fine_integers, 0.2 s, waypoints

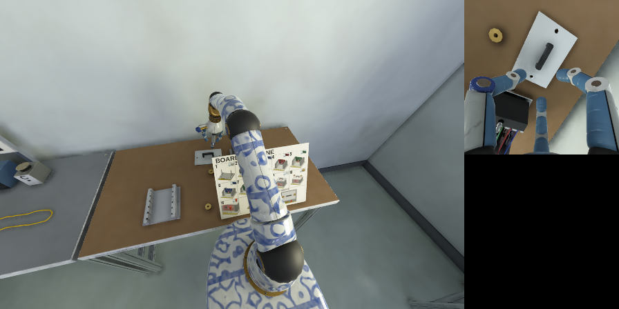R 664 87 977, 2 18 -98, 99 -13 -1, 52, tips 0 -34 147, 29 17 147, -30 17 147. Base. Camera 17 133 1595, 64 -16 -75, -24 -97 0
66368,8680,97686,-22563,-19881,-2035,5217,0,-3404,14650,2913,1681,14658,-3003,1715,14654,0,0,0

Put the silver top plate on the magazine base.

66717,9664,96705,-22580,-19876,-2213,5194,0,-3343,14642,2924,1677,14652,-3008,1743,14640,11,-5,0
